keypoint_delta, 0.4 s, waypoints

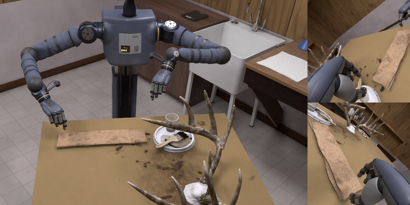R -369 1077 1363, 20 96 -20, 71 -28 -64, 28, tips 15 17 124, 15 77 125, 7 43 74, -10 41 66, -22 39 59. L 66 955 1472, -11 97 -23, 41 26 87, 16, tips 15 -25 124, 15 -69 125, 6 -43 74, -10 -40 66, -21 -39 59. Camera 2068, 4 56 83, 100 -6 0

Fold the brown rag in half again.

R520492458466501523494515545t500499500i500500500m500500500r500500499l500500500 L500500499502501505498499497t500500500i500500500m500500500r500500500l501500500
